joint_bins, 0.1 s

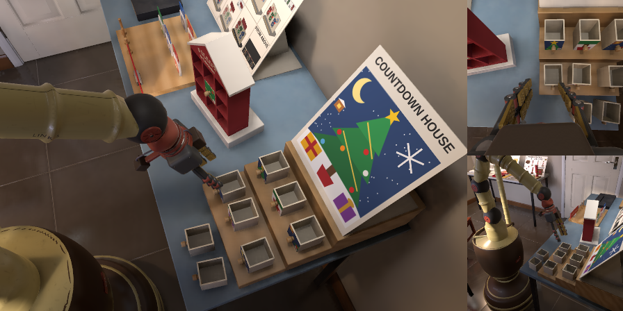R joints -8 -9 25 110 -3 32 7, 560 63 911, 38 2 -93, 5 -100 0, 61. Torso joints 24. Base. Camera 474 -325 1639, 18 48 -86, 94 -35 0

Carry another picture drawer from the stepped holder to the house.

131 128 128 129 130 127 124 118 128 128 128 128
